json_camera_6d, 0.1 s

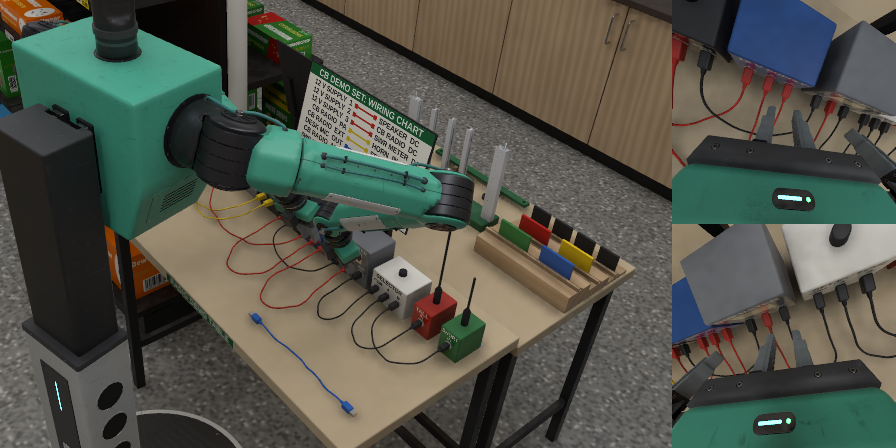R 24 97 1920, 15 56 82, 50 67 -55, 25. L -66 29 2003, 29 66 69, 76 28 -59, 25. Base. Camera 1335, 7 -79 -60
{"right": {"position": [0.024, 0.097, 1.920], "rotation": [0.856, -0.486, 0.177, 0.496, 0.675, -0.547], "gripper": 0.025}, "left": {"position": [-0.066, 0.029, 2.003], "rotation": [0.586, -0.692, 0.422, 0.758, 0.285, -0.587], "gripper": 0.025}, "base": [0.000, 0.000, 0.000]}

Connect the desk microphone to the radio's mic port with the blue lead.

{"right": {"position": [0.028, 0.128, 1.881], "rotation": [0.911, -0.406, 0.074, 0.361, 0.696, -0.621], "gripper": 0.025}, "left": {"position": [-0.084, 0.042, 1.982], "rotation": [0.469, -0.745, 0.474, 0.851, 0.239, -0.467], "gripper": 0.025}, "base": [0.000, 0.000, 0.000]}
